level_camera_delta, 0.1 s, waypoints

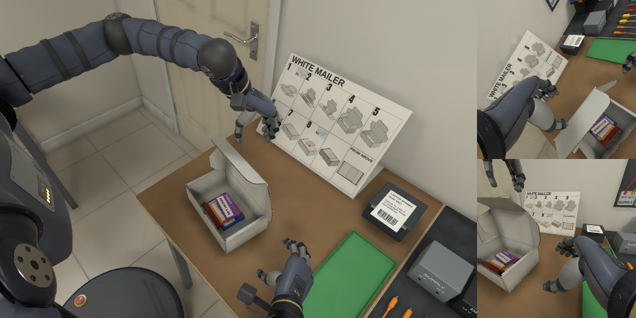R 89 666 288, -27 72 64, 71 -30 64, 75, tips 15 2 125, 21 92 126, 4 92 126, -13 92 122, -27 91 108. L 41 498 516, -13 99 -3, -96 -14 -24, 56, tips 15 -11 125, 21 -82 125, 4 -82 125, -13 -83 122, -27 -85 109. Base. Camera 1569, 1 75 67, 100 -1 0

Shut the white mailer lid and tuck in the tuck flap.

R502501500501502510514t500493499i500507499m500507499r500507500l500507496 L500501500t500499499i500500500m500500500r500500500l500500500 B500500499
